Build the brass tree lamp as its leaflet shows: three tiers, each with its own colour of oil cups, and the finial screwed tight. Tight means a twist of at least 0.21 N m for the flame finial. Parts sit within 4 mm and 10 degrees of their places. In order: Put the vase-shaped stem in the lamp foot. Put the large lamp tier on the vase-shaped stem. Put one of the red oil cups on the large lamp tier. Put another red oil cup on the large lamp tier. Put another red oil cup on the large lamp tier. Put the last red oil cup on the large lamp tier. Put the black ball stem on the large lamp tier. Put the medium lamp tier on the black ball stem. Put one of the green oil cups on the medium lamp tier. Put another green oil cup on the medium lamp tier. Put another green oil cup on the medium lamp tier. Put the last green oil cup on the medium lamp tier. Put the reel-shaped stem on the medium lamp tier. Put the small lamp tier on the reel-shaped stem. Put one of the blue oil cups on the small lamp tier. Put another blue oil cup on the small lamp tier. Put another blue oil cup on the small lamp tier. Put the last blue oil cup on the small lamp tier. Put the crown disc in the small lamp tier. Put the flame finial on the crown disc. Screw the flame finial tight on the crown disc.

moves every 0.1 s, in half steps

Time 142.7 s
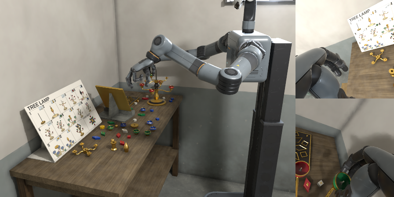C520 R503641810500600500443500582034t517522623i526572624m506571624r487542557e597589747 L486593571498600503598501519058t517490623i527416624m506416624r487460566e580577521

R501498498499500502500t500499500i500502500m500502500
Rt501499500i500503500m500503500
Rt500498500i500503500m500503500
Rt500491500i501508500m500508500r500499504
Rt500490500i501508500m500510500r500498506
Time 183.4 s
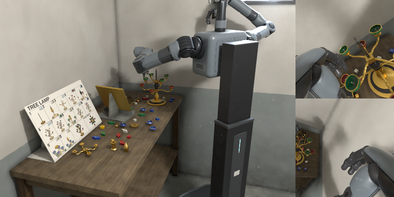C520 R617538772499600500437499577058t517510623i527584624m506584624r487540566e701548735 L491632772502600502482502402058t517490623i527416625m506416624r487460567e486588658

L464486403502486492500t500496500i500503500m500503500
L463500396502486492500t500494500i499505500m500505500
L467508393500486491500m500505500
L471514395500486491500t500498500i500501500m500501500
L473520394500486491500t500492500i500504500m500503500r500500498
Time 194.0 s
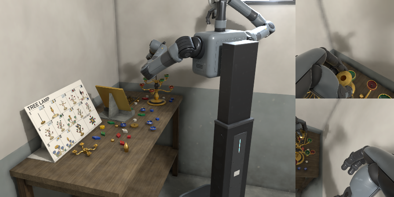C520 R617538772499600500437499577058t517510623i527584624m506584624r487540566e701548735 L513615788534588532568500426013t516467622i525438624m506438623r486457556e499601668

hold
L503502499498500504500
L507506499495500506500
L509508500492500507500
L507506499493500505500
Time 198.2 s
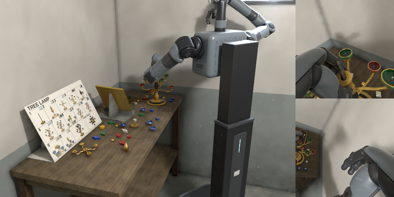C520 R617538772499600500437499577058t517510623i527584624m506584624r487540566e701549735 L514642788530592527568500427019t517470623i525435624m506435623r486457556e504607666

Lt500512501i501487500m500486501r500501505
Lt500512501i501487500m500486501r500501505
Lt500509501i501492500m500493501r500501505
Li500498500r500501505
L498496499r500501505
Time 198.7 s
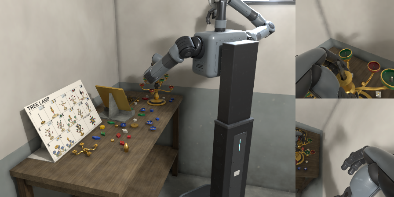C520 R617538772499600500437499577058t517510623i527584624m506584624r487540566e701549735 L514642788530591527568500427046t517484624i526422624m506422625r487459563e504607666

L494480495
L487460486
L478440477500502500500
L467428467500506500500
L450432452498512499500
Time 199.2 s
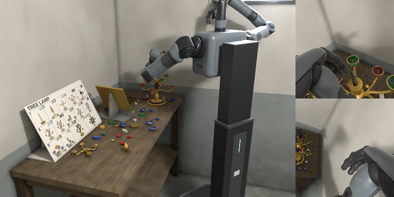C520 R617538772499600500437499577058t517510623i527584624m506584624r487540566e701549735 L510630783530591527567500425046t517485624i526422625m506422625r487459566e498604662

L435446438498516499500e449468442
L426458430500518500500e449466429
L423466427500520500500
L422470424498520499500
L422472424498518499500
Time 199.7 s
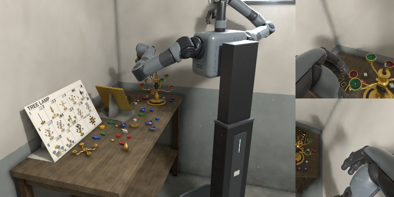C520 R617538772499600500437499577058t517510623i527584624m506584624r487540566e701549735 L490619764534591522553500415046t517485624i526422625m506422625r487459566e486595643

L422474424499518502500
L423474427499518502500
L431476433498516499500
L440480442498514499500
L455484457498512499500
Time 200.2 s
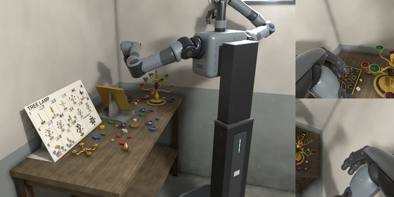C520 R617538772499600500437499577058t517510623i527584624m506584624r487540566e701549735 L471612746537592516540500408046t517485624i526422625m506422625r487459566e482586628

L468490470498508499500
L484494487
L496498495
hold
L500500500
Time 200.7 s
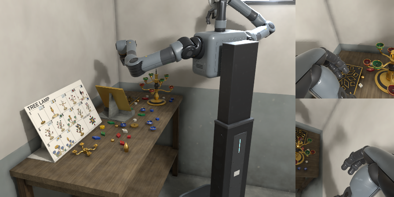C520 R617538772499600500437499577058t517510623i527584624m506584624r487540566e701548735 L466610742538592514537500407046t517485624i526422625m506422625r487459566e481585626

B500500502
B500500511
B500500527
L499500497 B500500546
R495500497 L496502495 B500500559
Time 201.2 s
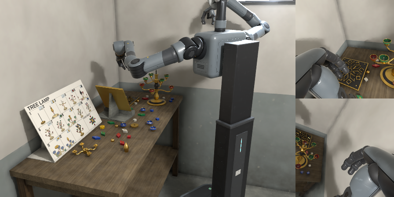C520 R606538773499600500430499571058t517510623i527584624m506584624r487540566e694549741 L458610728536592518545500411046t517485624i526422625m506422625r487459566e483585617

R491498495 L494502495 B500500563
B500500559
B500500549
B500500534
B500500515
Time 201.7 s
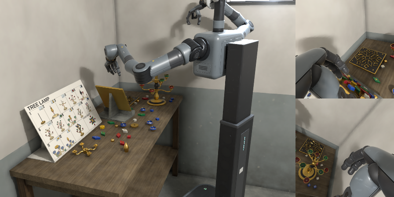C520 R581538769499600500418499557058t517510623i527584624m506584624r487540566e673548757 L445611699532591524561500421046t517485624i526422625m506422625r487459566e491585593

R509502505 L505498507
hold
R501500503
hold
hold
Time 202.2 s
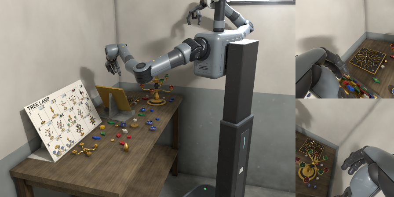C520 R582538770499600500418499557058t517510623i527584624m506584624r487540566e673548757 L445611700532592524560500420046t517485624i526422625m506422625r487459566e491585593

hold
hold
hold
L497510483499498502500t500502500i500498500m500498500
L491520461497494501500t500503500i500497500m500497500
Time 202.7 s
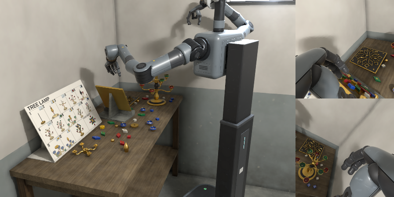C520 R582538770499600500418499557058t517510623i527584624m506584624r487540566e673548757 L445612698531592524561499421048t517486624i526421625m506421625r487459566e491585592

L486532439496492503500
L482540426495490504500
L478546415494488504500
L478550410494488504500
L477552409494488504500
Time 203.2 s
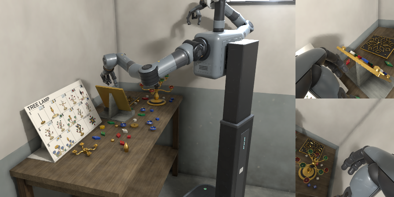C520 R582538770499600500418499557058t517510623i527584624m506584624r487540566e673548757 L439624675526594523570498428052t517487624i527419625m506419625r487459566e499583578

L476552411494488504500
L474554410494488504500
L472556409493488505500
L472556409493488505500
L471554411495488504500e524498474
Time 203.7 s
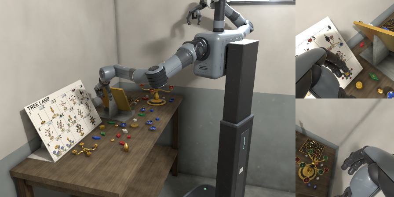C520 R582538770499600500418499557058t517510623i527584624m506584624r487540566e673548757 L431639651519596520578498437052t517487624i527419625m506419625r487459566e507583567

L469556412494486504500
L468556414493486505500
L470558415493488505500
L468558414493488505500
L468558414494486504500
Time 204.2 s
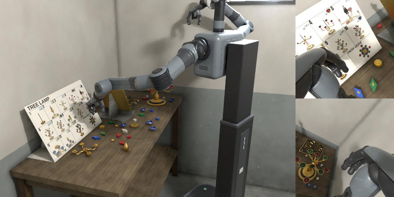C520 R582538770499600500418499557058t517510623i527584624m506584624r487540566e673548757 L422655627513598517585498447052t517487624i527419625m506419625r487459566e512585564

L465558415495486504500
L464560416495488506500
L464558416493488505500
L464560416493486505500
L462560420493486505500
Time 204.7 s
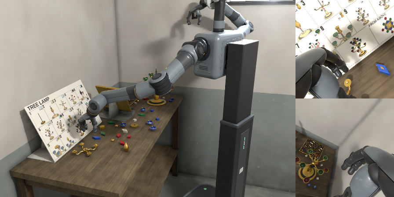C520 R582538770499600500418499557058t517510623i527584624m506584624r487540566e673548757 L412672604507599513591499458052t517487624i527419625m506419625r487459566e512592567

L466554426494488504500
L469546437495490504500
L477536452495492504500
L484524469496494503500
L492512485
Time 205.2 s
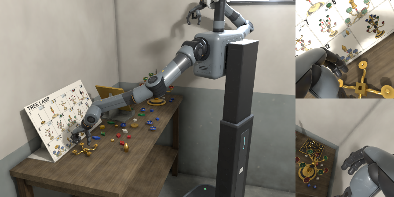C520 R582538770499600500418499557058t517510623i527584624m506584624r487540566e673548757 L405682591504599510594500465052t517487624i527419625m506419625r487459566e507598577

hold
hold
hold
hold
L498500499
L500506500
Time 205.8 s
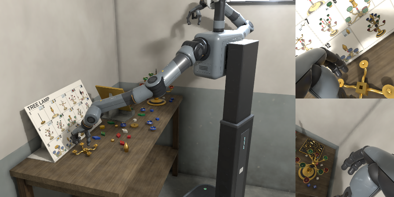C520 R582538770499600500418499557058t517510623i527584624m506584624r487540566e673548757 L405682591504599510594500465052t517487624i527419625m506419625r487459566e507598578

L504518506500498500500
L505530512500496500500
L504540513500496500500
L504544509498496499500t500494500i499505500m500506500
L502540505t500488500i499511500m500511500
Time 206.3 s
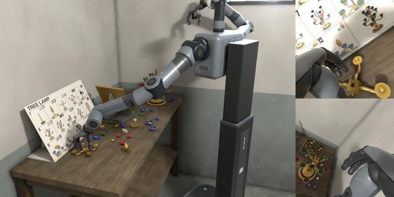C520 R582538770499600500418499557058t517510623i527584624m506584624r487540566e673548757 L406690593504599510595500468050t517486624i527420625m506420625r487459566e506602583

L501530503t500488500i499512500m500512500
L500520500t500488500i499512500m500512500
L500514500t500499499i500500499m500501499
L501506498500498500500t500492497i500501499m500503498r500500498
Lt501483495i500504499m500506497r500500497
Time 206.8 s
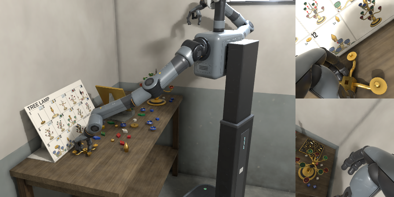C520 R583538770499600500418499557058t517510623i527584624m506584624r487540566e673548757 L406695594504599510595500468029t517476623i526431624m506430624r487459566e503603589

Li500506499
Lt501488497i500505499m500506498r500500497
Lt501486496i500505498m500507497r500500497
Lt501484496i500506498m500508497
Lt501490498i500504499m500506498r500500497
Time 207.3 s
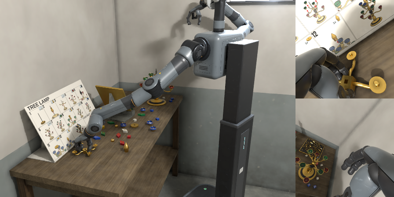C520 R582538770499600500418499557058t517510623i527584624m506584624r487540566e673548757 L406695594504599510595499469026t517474623i525432624m506431624r487459561e503603589

hold
Lr500499497
hold
hold
Lr500499499
L499502502
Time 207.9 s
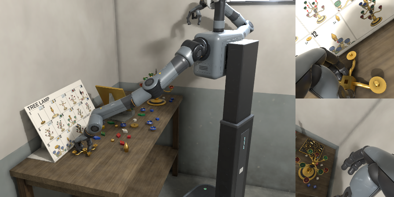C520 R582538770499600500418499557058t517510623i527584624m506584624r487540566e673548757 L406695594504599510595499469027t517474623i525432624m506431624r487458558e503603589

hold
Lt500488497r500499499
Lt500489497
hold
L500498500
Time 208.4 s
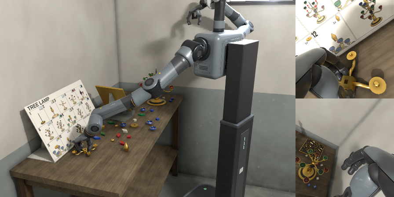C520 R582538770499600500418499557058t517510623i527584624m506584624r487540566e673548757 L406695594504599510595499469027t517475623i525432624m506431624r486457556e503603589

R500500500 L499480502t501487497i500505499
L502460505499502502500t501489497i500504499
L517446524499504502500t501488497
L537444550502508501500t501490497e539472423
L552450574502510501500t501487497i500505499e539470432
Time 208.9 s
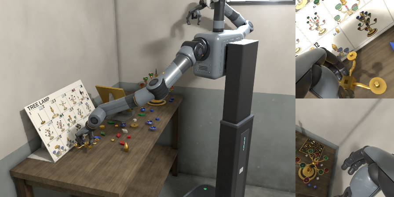C520 R582538769499600500418499557058t517510623i527584624m506584624r487540566e673548757 L410686599504600509594500466027t517474623i525432624m506431624r486457556e511600575

L557456586500512500500t501485497i500506499m500508498
L560460589501512498500t502483495i500507498m500509497
L558458588503512499500
L557460586502512501500t502481495i499510498m500512497
L558458584502512501500m500512496
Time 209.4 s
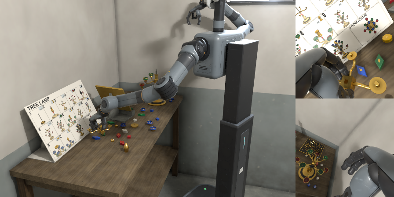C520 R582538770499600500418499557058t517510623i527584624m506584624r487540566e673548757 L426675622504600508590500456026t517474623i525432624m506431624r486457556e519597565

L560458585501512498500
L559458586501512498500
L559460586501512498500
L558460584500512500500
R500500500 L558460584500510500500
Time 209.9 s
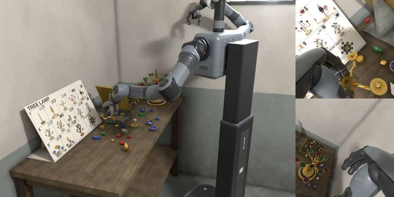C520 R582538770499600500418499557058t517510623i527584624m506584624r487540566e673548757 L442664645505600508584500446026t517475623i525433624m506432624r486457556e522599564

L558460584503510499500
L557460586503512499500
L557460586501512498500
L557460586500512500500
L557460586500512500500
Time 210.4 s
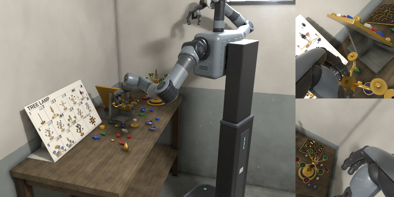C520 R582538770499600500418499557058t517510623i527584624m506584624r487540566e673548757 L458654668506600508578500438026t517475623i525433624m506432624r486457556e519603570

L555460586501512498500
L555460586501512498500
L554462588500512500500
L554462588500510500500
L553460590503510499500
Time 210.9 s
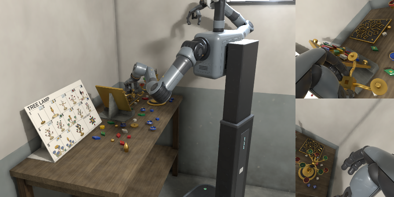C520 R582538770499600500418499557058t517510623i527584624m506584624r487540566e673548757 L473643692507600507571500430026t517474623i525433624m506432624r486457556e511608584

L551462589503512499500
L548462590501512498500
L547462592501512498500
L547462592500512500500
L545464593500512500500
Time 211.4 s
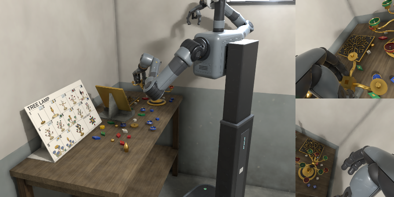C520 R582538770499600500418499557058t517510623i527584624m506584624r487540566e673548757 L487633716508599506563499422025t517474623i525433624m506432624r486457556e504612607

L544464594503512499500
L543466596503510499500
L540466597500510500500e488480597
L538466598500512500500
L535468599503512499500
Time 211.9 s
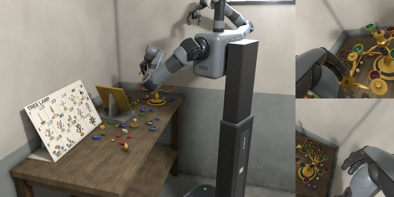C520 R582538770499600500418499557058t517510623i527584624m506584624r487540566e673548757 L498625743509600504554499416025t517474623i525433624m506432624r486457556e501608634

L532468600503512499500
L529468600502512501500
L531470601502510501500
L531472601503510499500
L529476600503512499500
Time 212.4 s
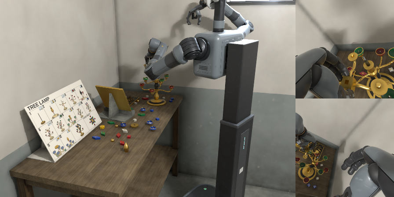C520 R582538770499600500418499557058t517510623i527584624m506584624r487540566e673548757 L507617770509599504544499410025t517474623i525433624m506432624r486457556e506597660

L527488592503510499500e522436572
L523498577502508501500e520440557
L512512551502506501500
L507522526503504499500
L500516509503502499500
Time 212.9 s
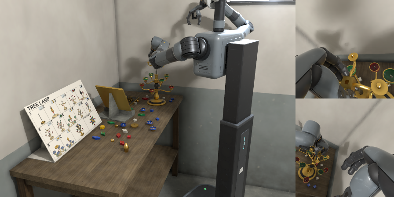C520 R582538770499600500418499557058t517510623i527584624m506584624r487540566e673548757 L513618788510600503538499407025t517474623i525433624m506432624r486457556e513586674

hold
hold
hold
hold
hold
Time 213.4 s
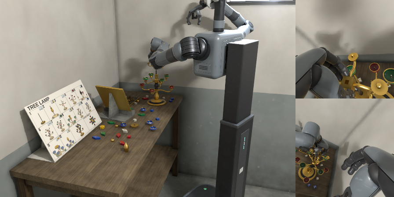C520 R582538770499600500418499557058t517510623i527584624m506584624r487540566e673548757 L512619788510599504537500407025t517474623i525433624m506432624r486457556e513586674

L503498499
hold
hold
hold
L501498498503502495500
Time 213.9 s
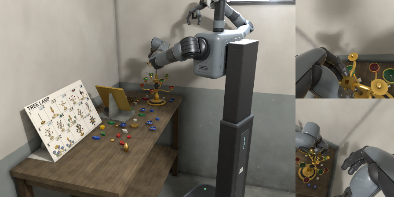C520 R582538770499600500418499557058t517510623i527584624m506584624r487540566e673548757 L513619788510599504537500407025t517474623i525433624m506432624r486457556e513586674

L500502496506506483500
L498506495507508481500
L497510496
L498510499
L500508500
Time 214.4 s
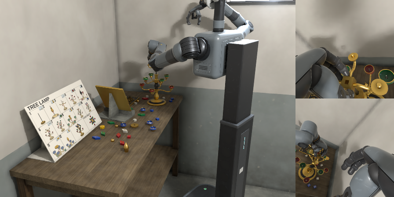C520 R582538770499600500418499557058t517510623i527584624m506584624r487540566e673548757 L513622788520598507534500406025t517474623i525433624m506432624r486457556e512589672

L503508499
L501508498
L499508497
L499508497
L500508500
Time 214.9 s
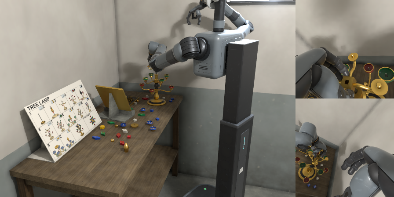C520 R582538770499600500418499557058t517510623i527584624m506584624r487540566e673548757 L513624788520598507534500406025t517474623i525433624m506432624r486457556e512590671

L500508500t503480494m500510497
L503508499
L503508499
L500508500
L501508498
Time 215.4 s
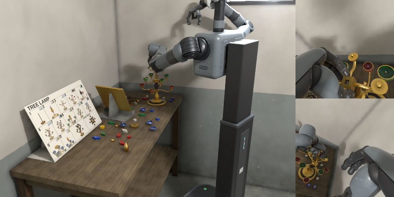C520 R582538770499600500418499557058t517510623i527584624m506584624r487540566e673548757 L513627788520598507534500406025t517474623i525433624m506432625r486457556e513591671

L501506498
hold
L501498498498500499500
hold
hold
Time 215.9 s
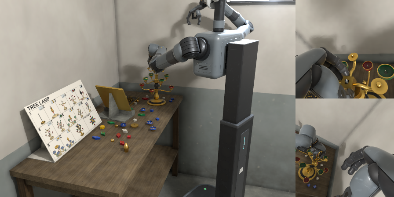C520 R582538770499600500418499557058t517510623i527584624m506584624r487540566e673548757 L513628788520598506534499406025t517474623i525433624m506432625r486457556e513591671

L501508498
L500520500
L500524500
L500518500
L500510500
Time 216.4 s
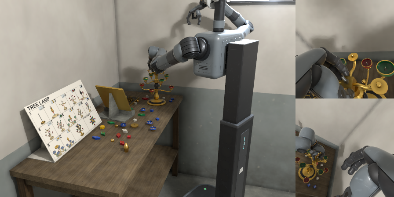C520 R582538770499600500418499557058t517510623i527584624m506584624r487540566e673548757 L513633788520598506534499406025t517474623i525433624m506432625r486457556e514592671

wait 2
Lt501485496i500507498m500508497
Lt500495499i500502499m500503499
L501498498t500501500i500499500m500499500
Lt500501500i500499500m500499500
Lt500501500i500498500m500498500
Lt500502500i500497500m500498500
Lt500506500i501494501m500495500r500501502
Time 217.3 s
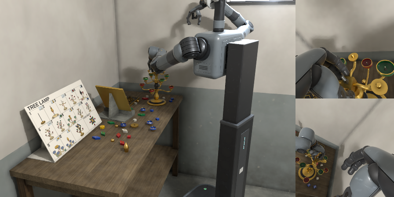C520 R582538770499600500418499557058t517510623i527584624m506584624r487540566e673548757 L513633788520598506534499406031t517477623i526430624m506429625r486457556e514592671

Lt500512500i501487500m500488499r500501505
Lt500510500i501488500m500491499r500501505
Lt500506500i501494500m500495500r500501505
Lr500501505
L498492499i500501500r500501504
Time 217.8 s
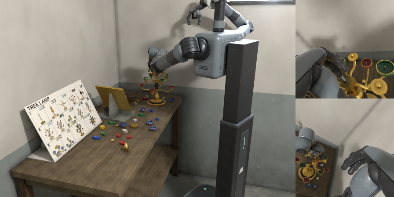C520 R582538770499600500418499557058t517510623i527584624m506584624r487540566e673548757 L513633788520598506534499406053t517488623i527418625m506419625r487459563e514592671

L494474499r500501503
L489454495
L484436487
L477434470500498500500e464488477
L466452440500494500500e452508449
